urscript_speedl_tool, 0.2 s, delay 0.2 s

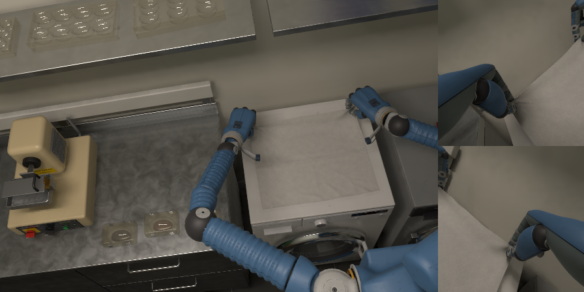R 337 1773 1136, -18 90 39, -39 -43 81, 0, tips 25 66 199, 30 90 201, 11 72 101, -19 69 90. L -110 1777 1091, 11 91 40, -24 41 -88, 0, tips 26 -60 199, 31 -84 201, 11 -72 101, -18 -69 90. Camera 1847, -13 86 49, 99 14 0

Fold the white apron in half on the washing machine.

speedl(in_tool([0.017, -0.028, -0.105, -0.03, -0.03, 0.04]), a=5) # right
rq_move(255) # right
set_thumb([0.000, 0.000, 0.000]) # right
set_index([0.000, 0.000, 0.000]) # right
set_middle([0.000, 0.000, 0.000]) # right
set_ring([0.000, 0.000, 0.000]) # right
speedl(in_tool([0.029, 0.011, -0.095, 0.03, -0.01, 0.01]), a=5) # left
rq_move(255) # left
set_thumb([0.000, 0.000, 0.000]) # left
set_index([0.000, 0.000, 0.000]) # left
set_middle([0.000, 0.000, 0.000]) # left
set_ring([0.000, 0.000, 0.000]) # left
